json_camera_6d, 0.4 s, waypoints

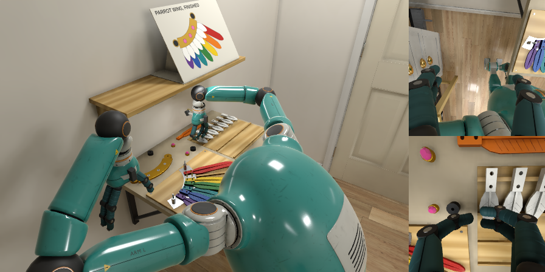R -25 11 1375, -1 85 52, 57 -43 71, 10, tips 0 -14 130, 12 13 131, -12 13 131. L -194 178 737, 1 85 53, 57 -44 69, 126, tips 0 75 145, 12 -74 147, -12 -74 147. Base. Camera 774, -2 -85 -53
{"right": {"position": [-0.025, 0.011, 1.375], "rotation": [-0.825, -0.299, 0.480, 0.566, -0.428, 0.705], "gripper": 0.010, "thumb": [0.000, -0.014, 0.130], "index": [0.012, 0.013, 0.131], "middle": [-0.012, 0.013, 0.131]}, "left": {"position": [-0.194, 0.178, 0.737], "rotation": [-0.818, -0.296, 0.493, 0.575, -0.443, 0.688], "gripper": 0.126, "thumb": [0.000, 0.075, 0.145], "index": [0.012, -0.074, 0.147], "middle": [-0.012, -0.074, 0.147]}, "base": [0.000, 0.000, 0.000]}

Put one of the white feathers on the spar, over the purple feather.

{"right": {"position": [-0.026, -0.005, 1.400], "rotation": [-0.802, -0.322, 0.502, 0.597, -0.418, 0.685], "gripper": 0.010, "thumb": [0.000, -0.014, 0.130], "index": [0.012, 0.013, 0.131], "middle": [-0.012, 0.013, 0.131]}, "left": {"position": [-0.195, 0.178, 0.737], "rotation": [-0.818, -0.296, 0.493, 0.575, -0.443, 0.688], "gripper": 0.126, "thumb": [0.000, 0.075, 0.145], "index": [0.012, -0.074, 0.147], "middle": [-0.012, -0.074, 0.147]}, "base": [0.000, 0.000, 0.000]}
